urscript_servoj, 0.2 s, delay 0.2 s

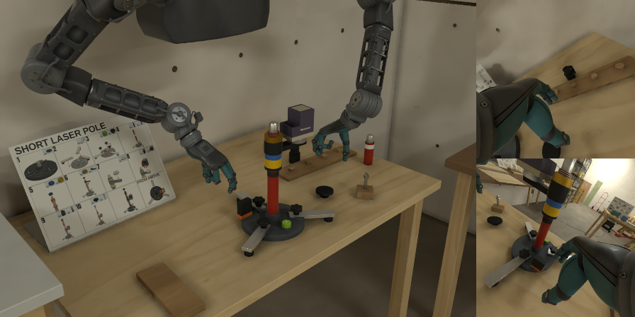R joints -49 29 -50 116 -62 -40 78, 60 -34 127, -1 17 -99, 98 20 2, 73, tips 15 4 124, 24 92 126, 6 92 125, -10 40 66. L joints 39 75 -105 108 84 -58 -135, 117 376 110, 0 0 -100, 97 24 0, 74, tips 15 -2 125, 24 -92 126, 6 -92 125, -10 -40 66. Torso joints 516. Base. Camera 1100 -794 805, -71 56 -42, 63 77 -2
servoj([-0.8544, 0.5021, -0.8691, 2.0275, -1.0791, -0.7064, 1.3615]) # right
rq_move(61) # right
set_thumb([0.015, 0.004, 0.124]) # right
set_index([0.024, 0.092, 0.126]) # right
set_middle([0.006, 0.092, 0.125]) # right
set_ring([-0.010, 0.040, 0.066]) # right
servoj([0.6786, 1.3003, -1.8389, 1.8853, 1.4631, -1.0169, -2.3600]) # left
rq_move(57) # left
set_thumb([0.015, -0.002, 0.125]) # left
set_index([0.024, -0.092, 0.126]) # left
set_middle([0.006, -0.092, 0.125]) # left
set_ring([-0.010, -0.040, 0.066]) # left
set_torso([0.516])
set_base([0.000, 0.000, 0.0000])

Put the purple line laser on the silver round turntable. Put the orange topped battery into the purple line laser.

servoj([-0.8083, 0.4947, -0.7816, 1.9385, -1.0721, -0.4495, 1.6521]) # right
rq_move(131) # right
set_thumb([0.015, 0.014, 0.124]) # right
set_index([0.023, 0.075, 0.126]) # right
set_middle([0.006, 0.079, 0.125]) # right
set_thumb([0.015, -0.003, 0.125]) # left
set_index([0.024, -0.093, 0.126]) # left
set_ring([-0.010, -0.041, 0.066]) # left
